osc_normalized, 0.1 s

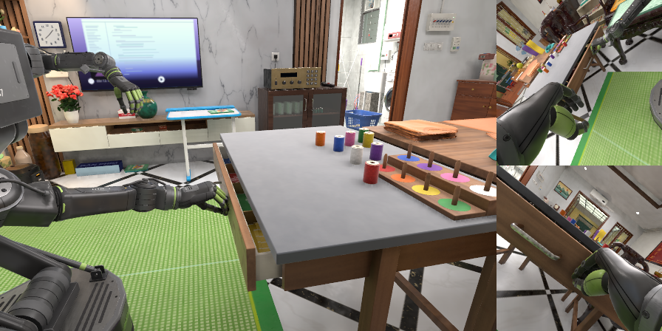R 617 -126 651, 61 12 -79, 77 16 62, 0, tips 15 43 124, 22 52 126, 5 47 123, -12 48 121, -28 53 109. L 303 357 880, 7 -6 -100, -76 65 -9, 30, tips 15 -25 124, 21 -69 126, 4 -69 125, -12 -69 122, -28 -72 109. Base. Camera 567 -856 1041, 17 93 -33, 98 -18 -2

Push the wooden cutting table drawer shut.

[0.029, 0.002, 0.000, 0.000, 0.000, 0.000, 1.00, 0.000, 0.000, 0.000, 0.000, 0.000, 0.000, 0.000, 0.000, 0.000, 0.000, 0.000, 0.000, 0.000, 0.000, 0.000, 0.000, 0.000, 0.000, 0.000, 0.000, 0.000, 0.38, 0.000, 0.000, 0.000, 0.000, 0.000, 0.000, 0.000, 0.000, 0.000, 0.000, 0.000, 0.000, 0.000, 0.000, 0.000, 0.000, 0.000, 0.000]
